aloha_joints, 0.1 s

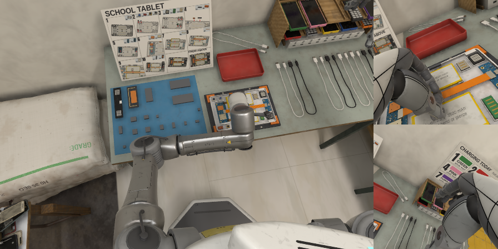R joints 83 81 -42 96 -95 92 -146, 592 -324 465, 0 0 -100, 100 0 0, 104, tips 9 -10 133, 25 112 135, 7 113 135, -11 113 131. L joints 47 14 -71 103 8 -88 99, 577 -114 23, 7 -26 -96, -99 -13 -4, 0, tips 18 -41 122, 19 -61 124, 7 -46 80, -11 -44 71. Torso joints 732. Base. Camera 159 132 956, 36 -1 -93, -6 -100 -1
[0.813, 0.249, -1.234, 1.802, 0.135, -1.528, 1.729, 0.00, 0.018, -0.041, 0.122, 0.019, -0.061, 0.124, 0.007, -0.046, 0.080, -0.011, -0.044, 0.071, 1.440, 1.412, -0.726, 1.674, -1.666, 1.603, -2.540, 1.00, 0.009, -0.010, 0.133, 0.025, 0.112, 0.135, 0.007, 0.113, 0.135, -0.011, 0.113, 0.131, 0.732, 0.000, 0.000, 0.000]

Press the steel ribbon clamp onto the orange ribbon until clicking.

[0.809, 0.249, -1.237, 1.797, 0.131, -1.522, 1.730, 0.00, 0.018, -0.041, 0.123, 0.019, -0.062, 0.124, 0.007, -0.047, 0.080, -0.011, -0.044, 0.072, 1.440, 1.411, -0.726, 1.675, -1.666, 1.603, -2.540, 1.00, 0.009, -0.010, 0.133, 0.025, 0.112, 0.135, 0.007, 0.113, 0.135, -0.011, 0.113, 0.131, 0.732, 0.000, 0.000, 0.000]
